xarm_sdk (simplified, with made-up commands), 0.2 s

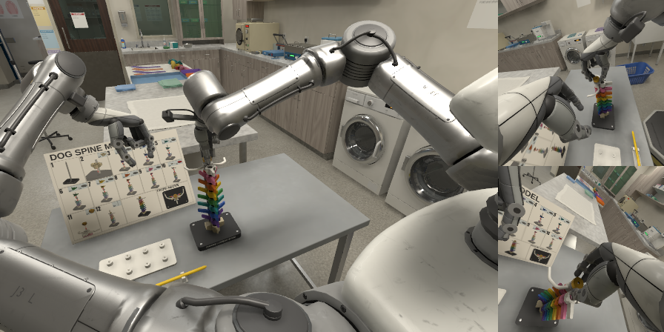R 639 123 1051, 0 -1 -100, 96 -29 0, 22, tips 15 30 134, 26 70 135, 6 67 134, -11 47 60. L 648 294 1086, -30 -17 -94, -50 87 0, 21, tips 14 -24 134, 17 -76 136, 7 -47 80, -11 -43 71. Base. Camera 20 287 1394, 77 -37 -51, -43 -90 0
right.set_servo_cartesian([638.6, 123.2, 1050.8, -180.0, 0.7, 72.9])
right.set_gripper_position(178)
right.move_thumb(15.2, 30.1, 134.0)
right.move_index(26.5, 69.6, 135.3)
right.move_middle(6.2, 66.5, 134.5)
right.move_ring(-10.8, 47.0, 60.2)
left.set_servo_cartesian([648.1, 294.2, 1085.8, -180.0, -19.9, -150.1])
left.set_gripper_position(173)
left.move_thumb(14.3, -24.5, 134.4)
left.move_index(16.8, -76.3, 135.7)
left.move_middle(6.8, -47.2, 79.8)
left.move_ring(-10.9, -43.5, 70.9)
base.move(0.0, 0.0, 0.0)

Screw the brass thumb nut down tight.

right.set_servo_cartesian([638.7, 123.7, 1051.1, -179.9, 0.1, 101.6])
right.set_gripper_position(254)
right.move_thumb(14.7, 26.1, 134.0)
right.move_index(26.0, 75.2, 135.3)
right.move_middle(6.2, 74.0, 134.5)
right.move_ring(-10.8, 45.5, 63.7)
left.set_servo_cartesian([647.8, 294.7, 1085.9, -179.9, -19.9, -150.1])
left.move_thumb(14.1, -24.5, 134.4)
left.move_index(16.7, -76.0, 135.7)
left.move_middle(6.8, -47.3, 80.0)
left.move_ring(-10.9, -43.0, 70.5)
base.move(-0.1, 0.0, 0.0)
